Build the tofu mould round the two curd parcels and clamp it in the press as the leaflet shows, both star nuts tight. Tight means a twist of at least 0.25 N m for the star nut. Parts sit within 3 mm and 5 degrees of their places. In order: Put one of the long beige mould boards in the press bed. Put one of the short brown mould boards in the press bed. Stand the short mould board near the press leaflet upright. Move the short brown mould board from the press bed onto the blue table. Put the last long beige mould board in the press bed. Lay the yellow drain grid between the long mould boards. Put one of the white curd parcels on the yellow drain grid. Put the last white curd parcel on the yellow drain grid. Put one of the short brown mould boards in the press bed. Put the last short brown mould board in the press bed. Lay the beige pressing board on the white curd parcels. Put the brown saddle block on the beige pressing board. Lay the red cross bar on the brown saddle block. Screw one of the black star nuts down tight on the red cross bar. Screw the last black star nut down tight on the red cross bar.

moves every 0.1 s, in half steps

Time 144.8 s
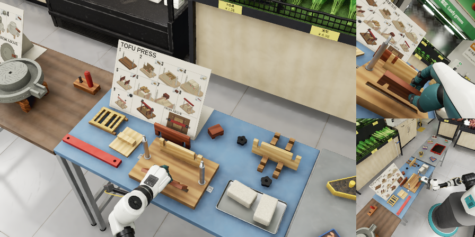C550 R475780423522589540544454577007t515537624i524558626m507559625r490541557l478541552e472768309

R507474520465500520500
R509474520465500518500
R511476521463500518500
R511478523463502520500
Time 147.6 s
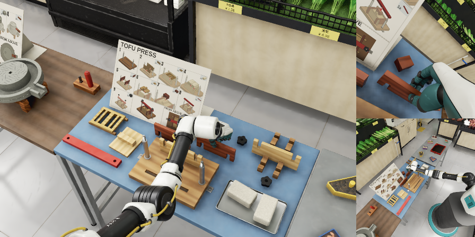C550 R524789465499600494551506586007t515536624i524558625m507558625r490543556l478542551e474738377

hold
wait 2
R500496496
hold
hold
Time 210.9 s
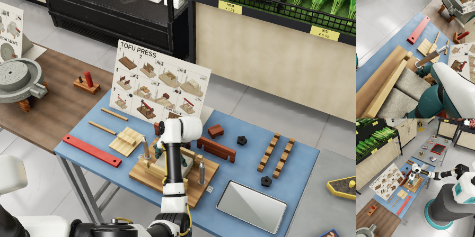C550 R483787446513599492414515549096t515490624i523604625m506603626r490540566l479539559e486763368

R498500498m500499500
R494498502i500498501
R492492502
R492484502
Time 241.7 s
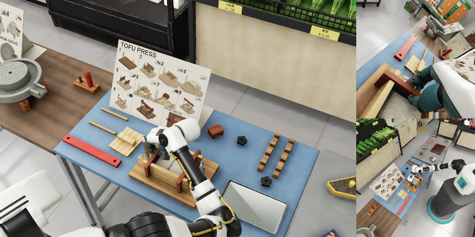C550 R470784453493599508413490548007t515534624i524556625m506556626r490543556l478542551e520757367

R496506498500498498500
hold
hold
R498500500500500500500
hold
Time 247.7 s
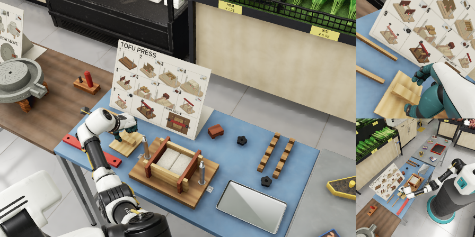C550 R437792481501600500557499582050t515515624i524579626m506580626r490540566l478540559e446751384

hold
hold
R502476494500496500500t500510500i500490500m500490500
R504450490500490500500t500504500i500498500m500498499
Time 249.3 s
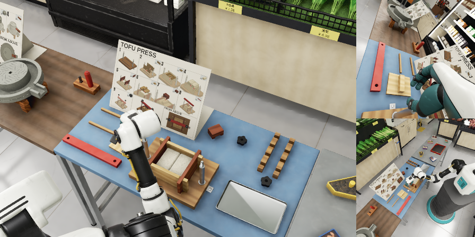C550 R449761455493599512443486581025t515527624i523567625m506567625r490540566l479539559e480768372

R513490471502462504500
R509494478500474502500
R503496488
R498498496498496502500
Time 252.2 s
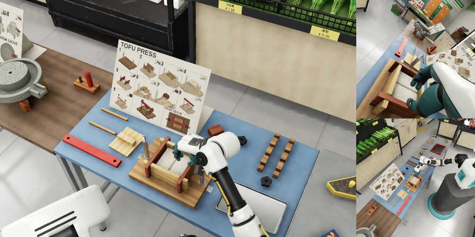C550 R496770433484598511418480554026t515526624i523567625m506567625r490540566l479539560e545758345

R501540488502486502500
R498524496
hold
hold
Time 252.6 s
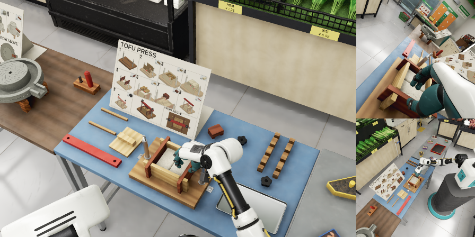C550 R496776431482598511415479549026t515526624i523567625m506567625r490540566l479539560e546758343

hold
R498512498
R496526496500498500500
R494538496
R494538498
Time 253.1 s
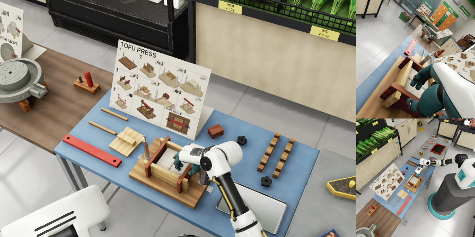C550 R496781431482598511415479548026t515526624i523567625m506567625r490540566l479539560e545760342

R494530500
R496518502
R496508502
R494502502
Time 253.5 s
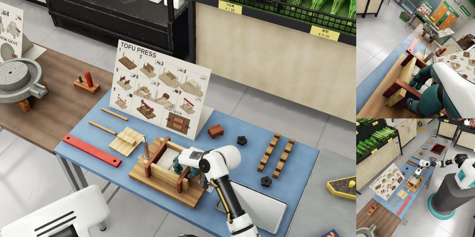C550 R495785431482598510415479548026t515526624i523567625m506567625r490540566l479539560e542762341

hold
hold
hold
R498500500
R496500502
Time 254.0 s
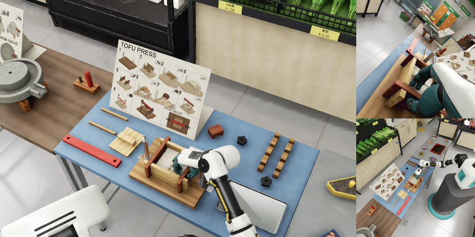C550 R494785431482598511415479548026t515526624i523567625m506567625r490540566l479539560e541763341

R494500502
R494500502
R494500502
R494500502
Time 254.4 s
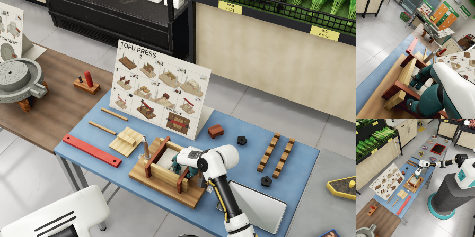C550 R494785432482598510415479548027t515525624i523567625m506567625r490540566l479539560e540763342

R494502502t500502500
R494502502
hold
R494500502t501504500
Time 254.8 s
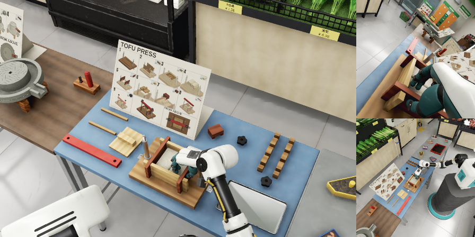C550 R493785432482598511415479548029t515523625i523567625m506567625r490540566l479539560e539764342

Rt501505500
hold
R496502500t501507499
hold
Rt501507499
Rt501508498
hold
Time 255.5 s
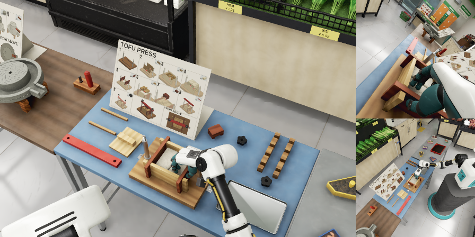C550 R493785432482598510415479548028t515524625i523567625m506567625r490540566l479539560e538764342

R494500502t500508498
R492500502t500508498
R490498502
R490498504t501510498
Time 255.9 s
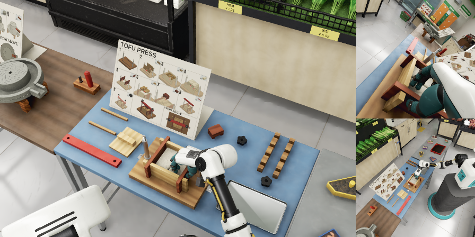C550 R493785432482598510415479548029t515523625i523567625m506567625r490540566l479539560e537765343

R490500504
R490500504t501512498
R488500503t501513498
Rt501514498
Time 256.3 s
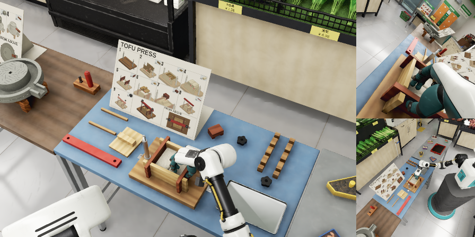C550 R492785432483598510415480548031t515521625i523567625m506567625r490540566l479539560e536765343

R490500506t501516497
Rt502517497
Rt502519497
Rt502520496
Rt501521496
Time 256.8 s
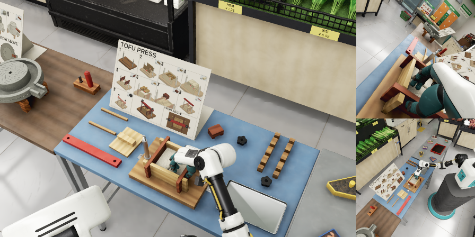C550 R492785433483598510415480548031t515521625i523567625m506567625r490540566l479539560e535765344

R498500500t502522495
R508500492t502523495
R517500487
R519500487t501518495
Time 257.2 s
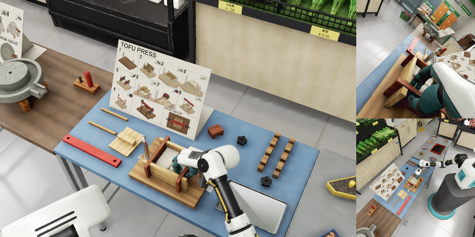C550 R495785431482598510415480548017t516535623i523567625m506567625r490540566l479539560e540763342

R514500491t501511496
R508500492t500505498
R502496498t500499500
R496490502t500496501
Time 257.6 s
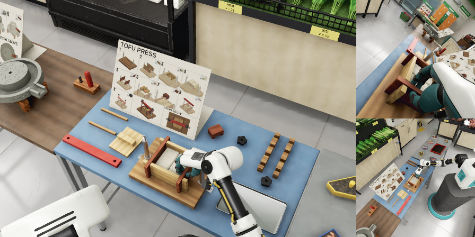C550 R497784430482598511415479548012t516540621i523567625m506567625r490540566l479539560e545761340

R492478504t499493502
R492462504t499490503
R489462512496500492500t499490502
R485480527489500479500t500492501
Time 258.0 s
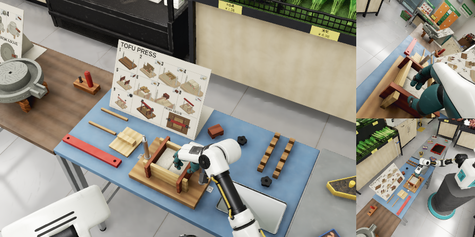C550 R495778432486599509414483549022t515530624i523567625m506567625r490540566l479539560e543760344

R474496543483502471500t500495501
R462506552480502467500
R460514546480500467500
R466524532483498469500
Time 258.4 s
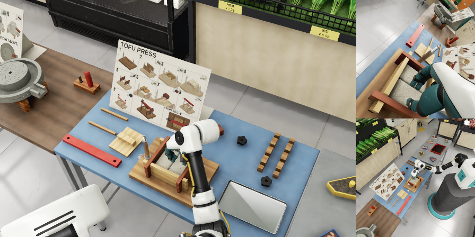C550 R489780441507600495414509550026t515526625i523567625m506567625r490540566l479539560e514765362

R479528517489498475500
R490524506495500488500
R496518500
R500512498
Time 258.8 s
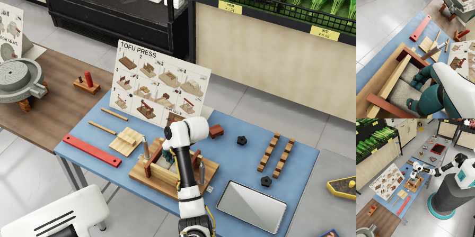C550 R488784443515599491415517549026t515526625i523567625m506567625r490540566l479539560e503764365

R498508498
hold
R498504498
Ri501502501m500501501
R498504498
Rm500502501
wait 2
R496504500i500503500
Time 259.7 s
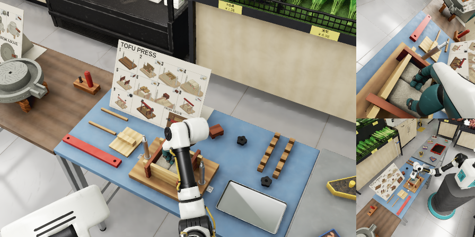C550 R488785443515599492415517549025t515526625i524566625m506566625r490540566l479539560e503764365

R494504500i500504500m500503501
R492504500
hold
R494504502i501505501
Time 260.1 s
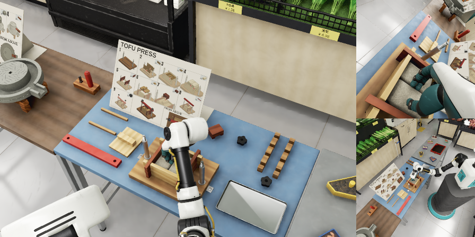C550 R487785443515599492415517549025t515526625i523566625m506566625r490540566l479539560e503764365

R494504502m500504501
Rm500505502
Ri501506502
Rm500505502
Rm500506502
R496502498i501507501
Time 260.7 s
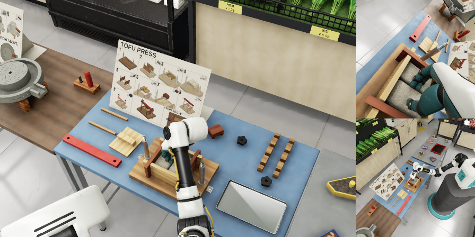C550 R487785443515599492415517549025t515526625i524566625m506566625r490540566l479539560e502764365

R498498498
R498494498
R498486498
R498470500m500501500
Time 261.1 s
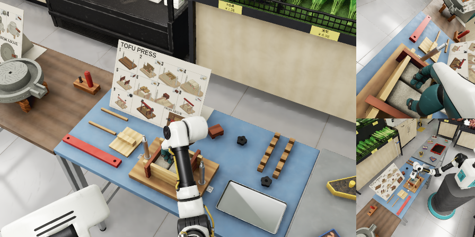C550 R487783443515599491415517549031t515526625i524572626m506571627r490540566l479539560e502764366

R498450500i500497500m500497499
R498450498i499495500m500496499
R498472498i499495499
hold
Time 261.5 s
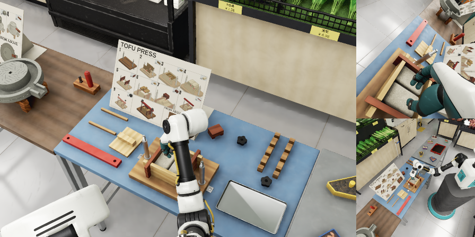C550 R487775443515599492415517549027t515526625i524568626m506568626r490540566l479539560e502761369

hold
hold
R488512503
R478524509
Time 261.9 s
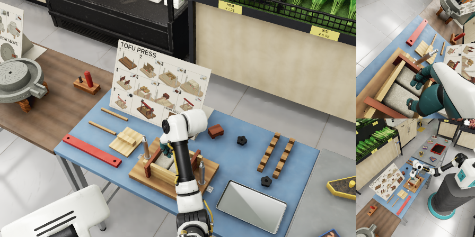C550 R486777444515599491415517549026t515526625i524567625m506568626r490540566l479539560e502761369

R478534509
R486534507
R492530502
R496522500
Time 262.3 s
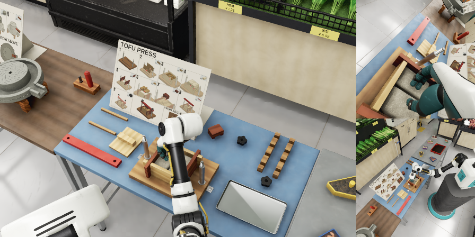C550 R483783445515598491415517549026t515526625i524567625m506568626r490540566l479539560e498762368

R496514498
R498510498
hold
R500506496
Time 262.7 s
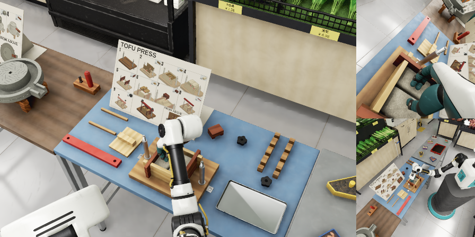C550 R483784445515599492415517549026t515526625i523566625m506567625r490540566l479539560e498763367

R502506496
Ri500502501m500501500
R504504494i501502501
R504506492
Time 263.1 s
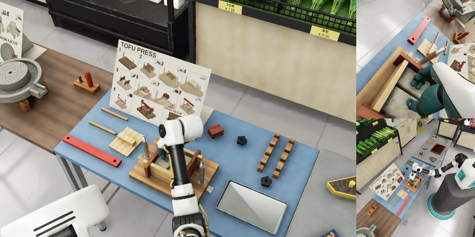C550 R484784445514599492415516549027t515526625i524568626m506568625r490540566l479539560e499763367

hold
R502506494
hold
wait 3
R502508494
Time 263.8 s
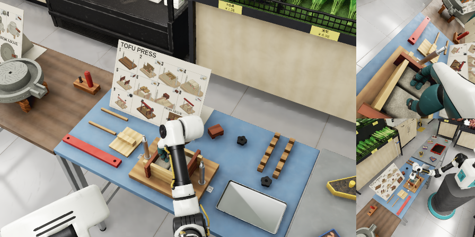C550 R484784444514599492415516549027t515526625i524568626m506568625r490540566l479539560e499763367

R504508494
hold
R504508494i500499500
hold
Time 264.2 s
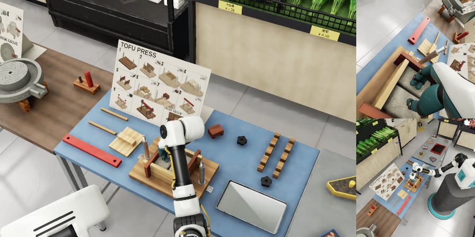C550 R484784444514599492414516549027t515526625i524568626m506568625r490540566l479539560e500763366

hold
Ri499499500
hold
R502508494
R504508494i500499500
R506508492
R506508492
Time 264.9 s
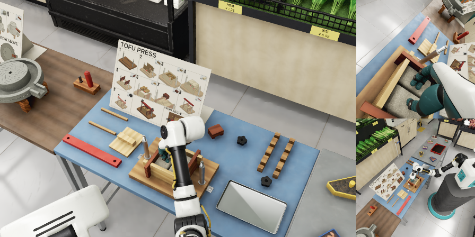C550 R485784444514599492414516549027t515526625i523568626m506568625r490540566l479539560e500764366

hold
Ri500498500
Ri500498499
hold
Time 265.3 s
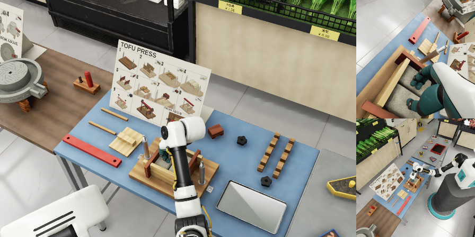C550 R485784444514599492414516549026t515526625i523567625m506568625r490540566l479539560e501764366

hold
hold
R500502496i500501501
R500498496
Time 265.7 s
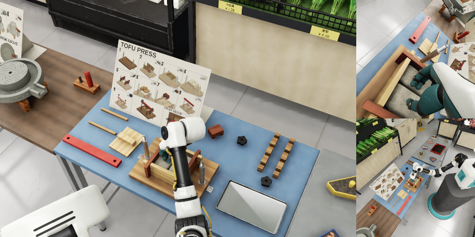C550 R485785443515599492415517549026t515526625i523566625m506567625r490540566l479539560e501764366

R500490498
R500480498
R498458500i500501500
R498444500
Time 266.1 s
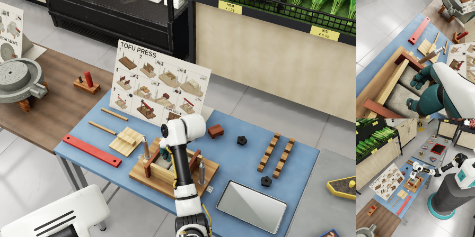C550 R486780443515599492415517549026t515526625i523567625m506568625r490540566l479539560e501763367

R498458500
hold
hold
hold
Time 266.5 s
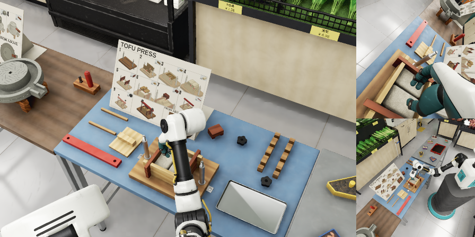C550 R485775443515599491415517549027t515526625i523568625m506568625r490540566l479539560e501761369

R500480502500504500500t500488500i500511500m500511500
R500458506500514500500i500512500m500512500
R497438518502530502500
R497434528504544504500
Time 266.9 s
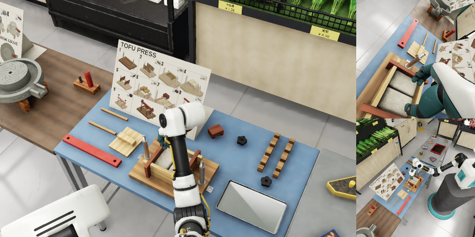C550 R485766446512599490423516561049t515515625i523579625m506579625r490540566l479539560e500759372

R497440530504548504500
R497454526502544502500
R495472518502532500500
R497482512502520500500
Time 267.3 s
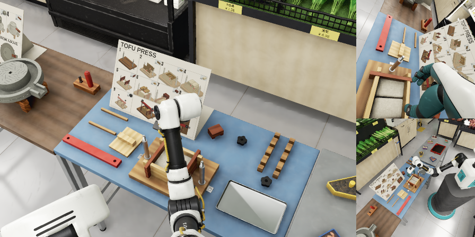C550 R485757451508599489442513581051t515514625i523580625m506580625r490540566l479539560e496755377

R498494504502510500500
hold
hold
R498498498
B500501501
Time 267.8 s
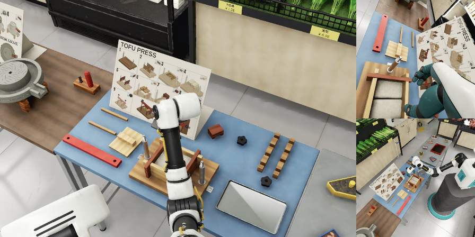C550 R485757452507599489445513582051t515514625i523580625m506580625r490540566l479539560e495755377

B503507511
B508519528
B513530544
B515536551
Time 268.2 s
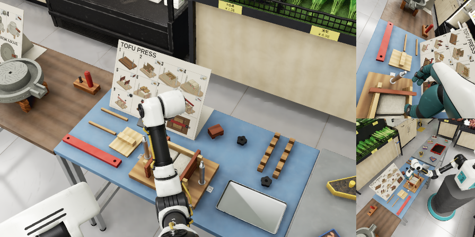C550 R468757455508599490439512578051t515514625i523580625m506580625r490540566l479539560e482755381

B514533547
B510524534
B504510516
hold
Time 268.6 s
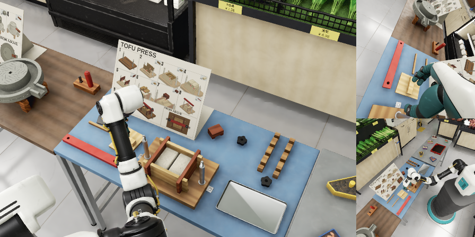C550 R440757458510599491431513571051t515514625i523580625m506580625r490540566l479539560e464755386

hold
hold
hold
hold
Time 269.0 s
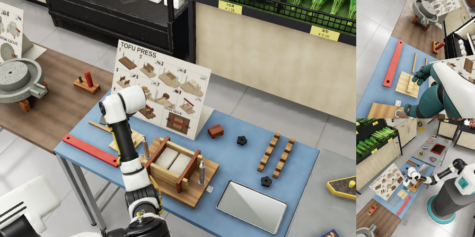C550 R442757458509599491431513572051t515514625i523580625m506580625r490540566l479539560e464755386

hold
R500500498500502500500
R498502504500508500500
R496506510502516500500
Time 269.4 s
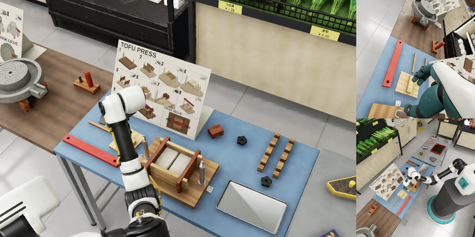C550 R442757458509599490433513573051t515514625i523580625m506580625r490540566l479539560e464755386

R493510518504532502500
R493516524504544502500
R493518528504552502500
R493520530506554502500
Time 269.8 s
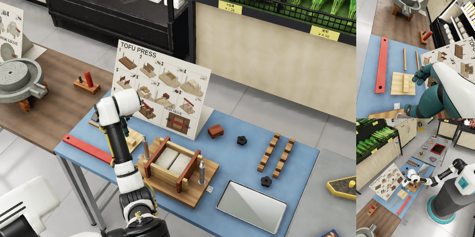C550 R441760463504599491456510589051t515514625i523580625m506580625r490540566l479539560e459755384

R491524530506556500500
R491528532506556500500
R491530532506556500500
R493532532506556500500
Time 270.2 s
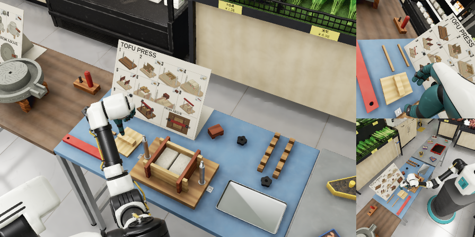C550 R439765470500600493495507600051t515514625i523580625m506580625r490540566l479539560e453755381

R491538530506558498500
R491544530506558498500
R489556531506556496500
R490566534506554496500
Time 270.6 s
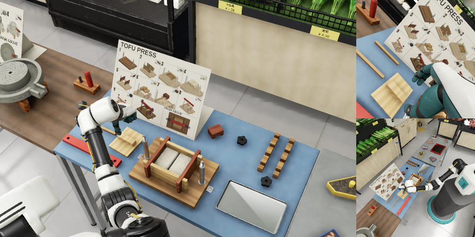C550 R437775477499600497536503593051t515514625i523580625m506580625r490540566l479539560e447751382

R493576526506542498500
R495578516504530498500
R500564504502516498500
R500540500502506500500
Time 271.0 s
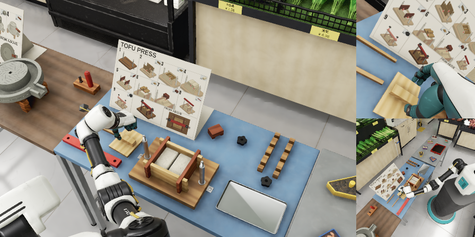C550 R436790482500600500556500583051t515514625i523580625m506580625r490540566l479539560e445748384

R502520498
hold
hold
hold
hold
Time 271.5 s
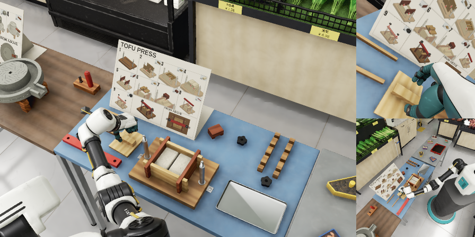C550 R437792482500600500557500582051t515514625i523580625m506580625r490540566l479539560e446749384

R498516498
R498530498
R498534498
R500526498
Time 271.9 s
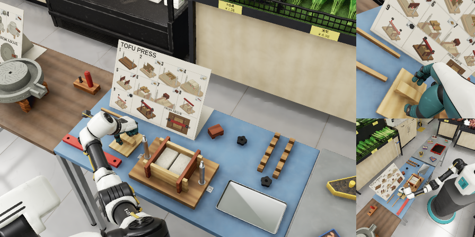C550 R436798482500600500557500582051t515514625i523580625m506580625r490540566l479539560e446749384

R500516498
hold
R498500498
hold
Rt500508500i500494500m500494500
Rt500514500i500488500m500488500
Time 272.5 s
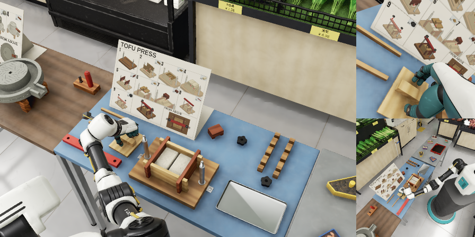C550 R436799482500600500557500582048t515515625i523579625m506579625r490540566l479539560e446749384

Ri500488500m500488500
Rt500512500i500488500m500488500
Rt500502499i500498499m500499499
Rt501510497i500495498m500495498r500500498l500500499
